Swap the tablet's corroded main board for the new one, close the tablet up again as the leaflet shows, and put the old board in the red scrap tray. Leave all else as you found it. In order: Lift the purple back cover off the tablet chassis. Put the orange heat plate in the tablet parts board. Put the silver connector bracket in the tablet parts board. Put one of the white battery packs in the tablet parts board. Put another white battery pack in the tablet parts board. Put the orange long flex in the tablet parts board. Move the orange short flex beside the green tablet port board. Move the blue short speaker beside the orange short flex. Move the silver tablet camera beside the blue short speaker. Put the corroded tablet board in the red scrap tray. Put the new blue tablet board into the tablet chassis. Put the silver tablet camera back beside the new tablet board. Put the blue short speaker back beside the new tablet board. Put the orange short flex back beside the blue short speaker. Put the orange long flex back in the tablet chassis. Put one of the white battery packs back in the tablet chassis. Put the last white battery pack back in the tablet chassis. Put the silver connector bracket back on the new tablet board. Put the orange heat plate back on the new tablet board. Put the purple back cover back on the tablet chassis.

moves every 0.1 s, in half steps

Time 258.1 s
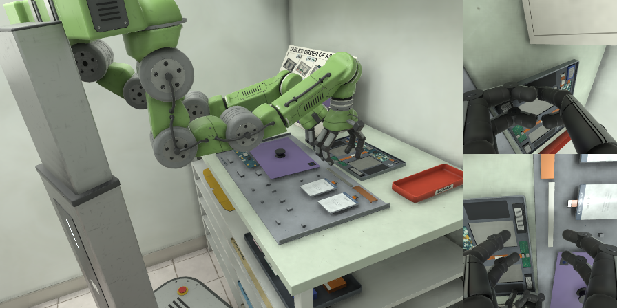C527 R566621470499600499405498468070t518451647i518538640m482539642r482462640e496580447 L570629511554584496583447519000t503487641i518489608m482489608r482511608e460586510

R541504553t500509494i500490490m500489489r500510490 L491490486502500506500t499505502
R539504554t500509491i500490496m500490494r500510496 L489492483501500504500t497511505
R537510555t500509488i500491499m500490498r500510499 L487498481502498506500t498511505
R537514555t500511489i500488500m500488500r500512500e539494531 L488498483t498508504
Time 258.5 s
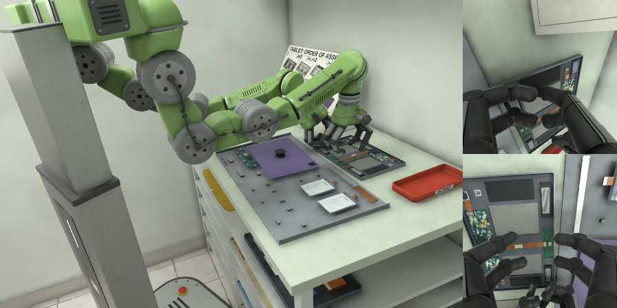C527 R574623481499600499405498468045t518463638i518525631m482526631r482475631e506579454 L568628508551586498585450518000t501496645i518489608m482489608r482511608e460586508

R538518552t500510493i500495500m500493500r500505500 L491496486501500504500
R534522547t500508497i500495500m500495500r500505500 L490500489501500504500
R526524537t500508499i500497500m500497500r500503500 L493500492
R515522524t500508500m500497500 L494500494
